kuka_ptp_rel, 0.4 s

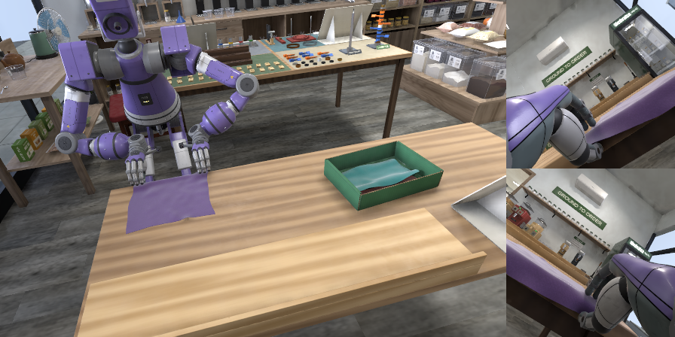R joints 47 29 -73 116 -62 -75 87, 467 -30 2, 76 0 -65, 65 1 76, 29, tips 15 26 124, 21 68 125, 4 71 125, -13 67 121. L joints 81 58 -114 122 -55 -84 119, 467 192 2, 76 0 -65, -65 0 -76, 29, tips 15 -26 123, 21 -69 125, 4 -71 124, -13 -68 122. Torso joints 378. Base. Camera 1449 221 658, -81 14 -57, 22 97 -7

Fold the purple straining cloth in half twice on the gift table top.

R: PTP_REL {A1 -0.22, A2 0.13, A3 0.17, A4 1.52, A5 0.24, A6 -0.53, A7 -1.29}
R: GRIP(18.0)
R: SET_thumb({thumb_x 0.0, thumb_y 1.3, thumb_z 0.2})
R: SET_index({index_x 0.2, index_y -5.5, index_z 0.4})
R: SET_middle({middle_x 0.0, middle_y -4.4, middle_z 0.0})
R: SET_ring({ring_x 0.0, ring_y -5.2, ring_z 0.0})
L: PTP_REL {A1 0.08, A2 0.87, A3 0.15, A4 1.71, A5 -0.05, A6 -0.23, A7 -0.94}
L: GRIP(20.5)
L: SET_thumb({thumb_x -1.1, thumb_y 3.0, thumb_z 2.9})
L: SET_index({index_x 0.0, index_y 0.6, index_z 1.9})
L: SET_middle({middle_x 0.0, middle_y 3.4, middle_z 1.0})
L: SET_ring({ring_x 0.0, ring_y 5.6, ring_z 0.0})
